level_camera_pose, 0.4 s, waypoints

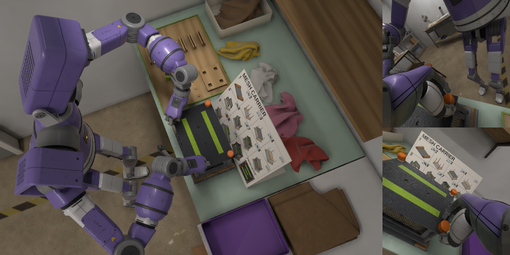R -45 1228 290, 0 100 -1, 95 1 30, 31, tips 12 24 124, 24 69 125, 6 70 125, -10 42 57. L -132 1227 513, 0 100 2, 44 -1 90, 30, tips 18 -24 124, 24 -68 125, 6 -68 124, -10 -41 59. Base. Camera 1414, -5 94 35, 100 5 0
R489807323500600499595501530031t500500500i500500500m500500500r500500500 L467807378500600502544499590030t500500500i500500500m500500500r500500500 B500500500

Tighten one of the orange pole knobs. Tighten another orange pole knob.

R489807323500600500585499553034t502498501i500501500m500501500r500498508 L467807378500600500520500598033t498501500i500498500m500497501r500501507
